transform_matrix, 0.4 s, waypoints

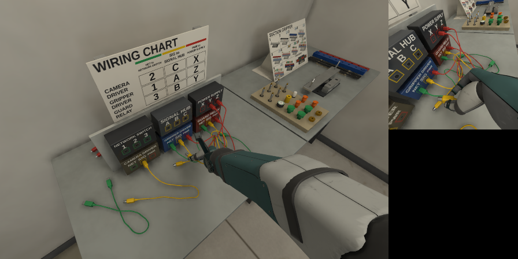R 212 534 117, -42 62 -67, 89 12 -44, 2, tips 14 34 124, 16 58 126, 7 45 63. Base. Head 53 49. Camera -13 235 698, 40 52 -75, 79 -61 0
matrix: 0.193 0.887 -0.419 0.212 0.779 0.121 0.615 0.534 0.596 -0.445 -0.668 0.117; gripper: 0.002; thumb: 0.014 0.034 0.124; index: 0.016 0.058 0.126; middle: 0.007 0.045 0.063
base: 0.000 0.000 0.000
head: 0.918 0.849

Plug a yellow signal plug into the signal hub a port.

matrix: 0.422 0.799 -0.429 0.211 0.793 -0.096 0.602 0.564 0.440 -0.594 -0.674 0.141; gripper: 0.000; thumb: 0.016 0.052 0.118; index: 0.019 0.039 0.119
